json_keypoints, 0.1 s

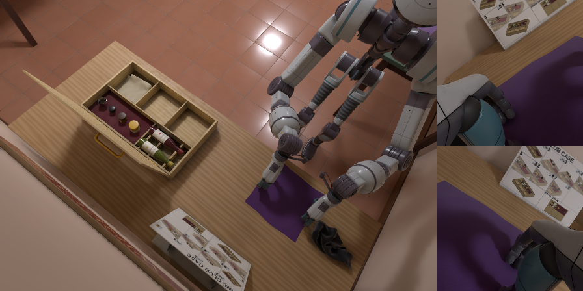R 798 -89 841, 0 0 -100, 100 -7 0, 42, tips 21 26 154, 29 90 155, 6 88 155. L 820 159 841, 0 0 -100, -100 7 0, 42, tips 22 -27 153, 30 -89 155, 6 -89 154. Base. Camera 1336 -141 2197, -37 -17 -91, -58 81 8
{"right": {"points": [797.7, -88.9, 960.9, 766.6, -86.3, 840.9, 828.9, -90.7, 840.9], "thumb": [21.0, 26.2, 153.9], "index": [29.4, 89.9, 155.1], "middle": [5.9, 88.1, 154.6]}, "left": {"points": [820.9, 158.9, 960.6, 789.6, 161.2, 840.7, 851.3, 156.8, 840.5], "thumb": [21.6, -26.6, 153.3], "index": [29.8, -89.0, 154.7], "middle": [6.0, -88.6, 154.2]}, "base": [0.0, 0.0, 0.000]}

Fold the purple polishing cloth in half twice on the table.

{"right": {"points": [798.2, -88.9, 957.7, 773.2, -87.0, 837.6, 823.9, -90.6, 837.8], "thumb": [21.0, 33.2, 153.9], "index": [29.4, 83.0, 155.1], "middle": [5.9, 83.1, 154.6]}, "left": {"points": [821.4, 159.0, 956.7, 793.5, 161.2, 836.9, 847.2, 157.3, 836.4], "thumb": [21.6, -30.6, 153.3], "index": [29.8, -84.8, 154.7], "middle": [6.0, -83.6, 154.2]}, "base": [0.0, 0.2, 0.000]}
